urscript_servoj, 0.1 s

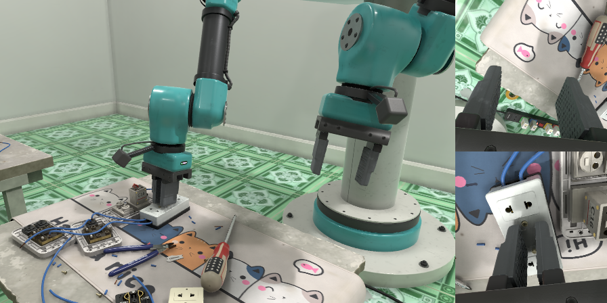R joints 3 110 47 -55 23 38, 703 -109 325, 13 2 -99, 15 -99 0, 13. L joints 21 80 97 -146 21 161, 619 233 468, 26 -2 -97, 60 -78 17, 56. Camera 1073 484 660, -64 -70 -32, -74 67 1
servoj([0.0587, 1.9188, 0.8222, -0.9522, 0.3966, 0.6585]) # right
rq_move(221) # right
servoj([0.3663, 1.4036, 1.6855, -2.5549, 0.3735, 2.8138]) # left
rq_move(103) # left

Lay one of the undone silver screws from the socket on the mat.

servoj([0.0586, 1.9265, 0.8076, -0.9392, 0.4006, 0.6444]) # right
rq_move(234) # right
